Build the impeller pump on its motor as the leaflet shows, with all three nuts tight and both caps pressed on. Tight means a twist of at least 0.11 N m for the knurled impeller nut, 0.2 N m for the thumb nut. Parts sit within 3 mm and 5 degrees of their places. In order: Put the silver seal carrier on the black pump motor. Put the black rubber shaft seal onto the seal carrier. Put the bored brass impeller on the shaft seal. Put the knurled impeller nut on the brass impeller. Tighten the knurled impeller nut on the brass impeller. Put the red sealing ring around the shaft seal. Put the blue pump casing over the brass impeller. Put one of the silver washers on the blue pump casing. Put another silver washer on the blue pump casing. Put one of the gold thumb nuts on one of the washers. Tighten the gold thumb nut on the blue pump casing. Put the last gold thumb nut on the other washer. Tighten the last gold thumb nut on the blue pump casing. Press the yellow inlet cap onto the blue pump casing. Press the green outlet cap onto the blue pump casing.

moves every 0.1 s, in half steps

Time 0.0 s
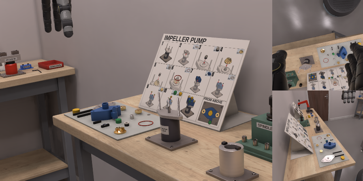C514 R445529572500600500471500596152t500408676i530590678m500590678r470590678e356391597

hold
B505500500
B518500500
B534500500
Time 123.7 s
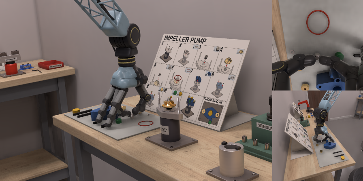C514 R488615630500600500416500446006t500483658i530609670m500513660r470612668e431471562

Rm500487493r500492505
R500498502i500494503r500494504
R500496502i500494503r500493504
R500492500
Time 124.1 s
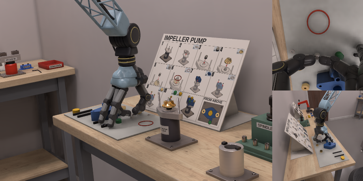C514 R488615630500600500416500446006t500483659i530601673m500512660r470602673e431471562

R500490498i500494503m500488493r500498501
R500488500t500508495r500498501
R498490502
R498490502i500497501r500498501
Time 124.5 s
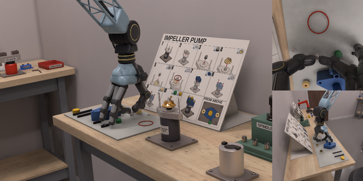C514 R488613630500600500416500446006t500483659i530596676m500512660r470600675e431469562

R498490500
R500492500
R500494500
Re498504496
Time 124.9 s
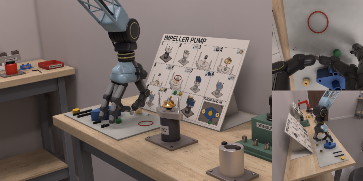C514 R487611630500600500416500446006t500483659i530594676m500512660r470599675e430468562

hold
hold
hold
R502484496
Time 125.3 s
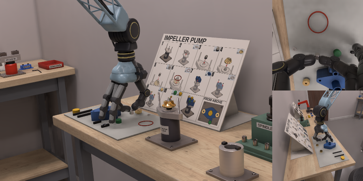C514 R487611630500600500416500446006t500483659i530594676m500512660r470599675e430469561

R505466489
R506448483
R508442481
R512442479
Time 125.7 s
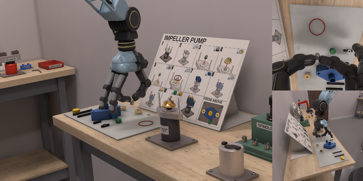C514 R489600627500600500416500446006t500483659i530594676m500512660r470599675e426462559

R513444473
R518454460
R526460453e476492476
R527468447
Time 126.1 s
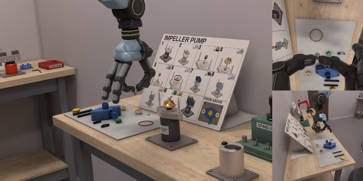C514 R493591618500600500416500446006t500483659i530594676m500512660r470599675e421458556

R527472447
R525474447
R525474447
R527474445
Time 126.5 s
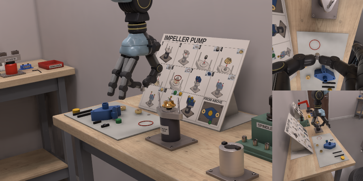C514 R499585607500600500416500447006t500483659i530594676m500512660r470599675e416457552

R527472445
R527472447
R529472447
R529474443
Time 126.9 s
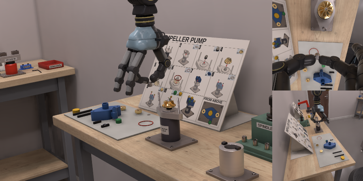C514 R505579595500600500416500446006t500483659i530594676m500512660r470599675e413457549

R526478441
R524488441
R526496441
R528500441e499526486
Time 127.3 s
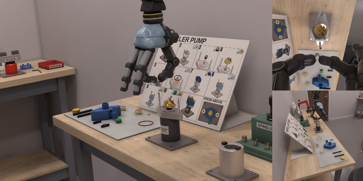C514 R511577583500600500416500446006t500483659i530594676m500512660r470599675e412459546

R528502441
R525510445
R522518454
R513524473
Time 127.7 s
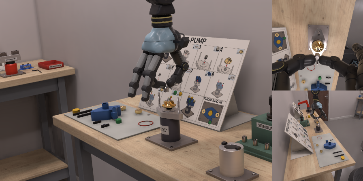C514 R516579572500600501416500446006t500483659i530594676m500512660r470599675e412465544

R507524487
R502514496
hold
hold
hold
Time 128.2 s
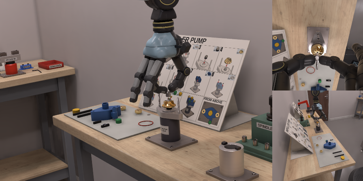C514 R516582571500600500416500446006t500483659i530594676m500512660r470599675e413467544

R500500500
R500502500
R500504498
R500504498
hold
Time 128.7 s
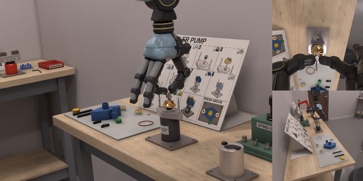C514 R516583571500600500416500446006t500483659i530594676m500512660r470599675e413468544

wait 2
R500500500
R500502500
R500504500m500489494r500499500
R500504500
R498504500r500498501
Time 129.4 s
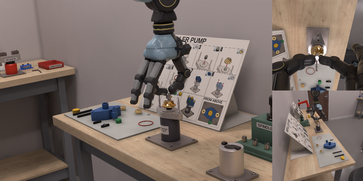C514 R516583571500600500416500446006t500483659i530594676m500512660r470598675e413468544

R498504500r500497501
R500502498
hold
hold
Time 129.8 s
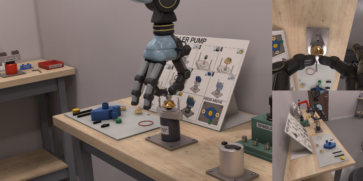C514 R516584570500600500416500446005t500483659i530594676m500512660r470595676e413469543

R500500500
hold
hold
hold
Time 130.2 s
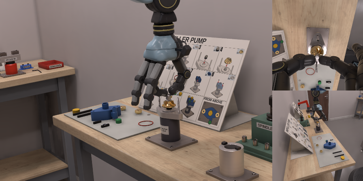C514 R516584570500600500416500446006t500483659i530594676m500512660r470595676e413469543

R500502500
R500504500
Rt500506497m500492496
R500504502t500505498i500501500m500493497
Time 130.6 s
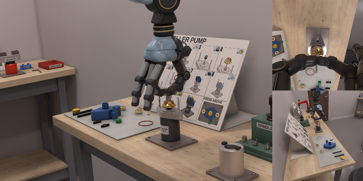C514 R516585570500600500416500447000t500488656i530595676m500506657r470595676e414469543

hold
hold
R498504502i500499500m500492497
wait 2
R498500502t500503499i500503499m500495497r500502499
R500494502t500495501i500514493m500505500r500514493
R500486502t500487503i500521487m500515502r500523486
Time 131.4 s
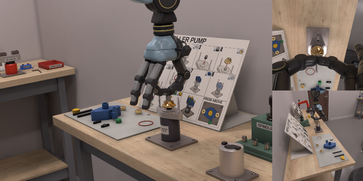C514 R516584571500600500416500447000t500486657i530603672m500509658r470603672e414469544

R500480500t500485503i500523484m500518502r500521486
R498478500t500489501i500518487m500514502r500515488
R498480500r500510492
R500484500t500497500
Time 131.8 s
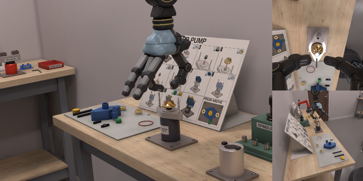C514 R516580571500600500416500446028t500473658i530625657m500525660r470623658e413466544

R500488500t500498500
Rt500499500
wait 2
Rm500501501
Rt500493508m500508507
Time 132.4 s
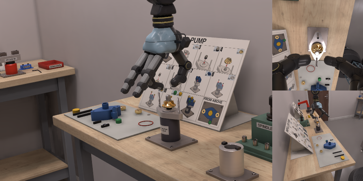C514 R516579571500600500416500446030t500472658i530625657m500525660r470625657e412465544

Rt500473519m500528518
Rt500453519m500550518
Rt500446510m500554509
Rt500464502
